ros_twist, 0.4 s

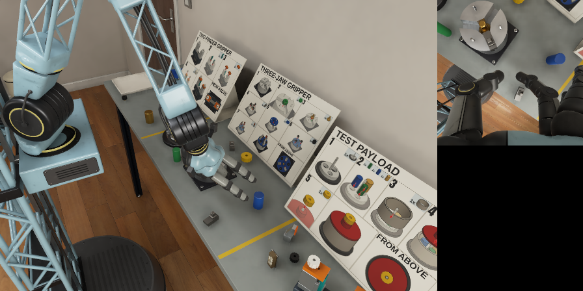R 459 -255 114, 31 23 -92, 59 -81 0, 24, tips 0 -25 176, 30 124 157, 0 22 179, -30 124 157. Camera 157 -909 784, 36 71 -61, 90 -45 0

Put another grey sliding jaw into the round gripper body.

twist: {linear: {x: -0.058, y: -0.147, z: -0.072}, angular: {x: -0.17, y: 0.36, z: -0.69}}
gripper: {position: 0.023}
thumb: {thumb_x: 0.000, thumb_y: 0.000, thumb_z: 0.000}
index: {index_x: 0.000, index_y: 0.000, index_z: 0.000}
middle: {middle_x: 0.000, middle_y: 0.000, middle_z: 0.000}
ring: {ring_x: 0.000, ring_y: 0.000, ring_z: 0.000}
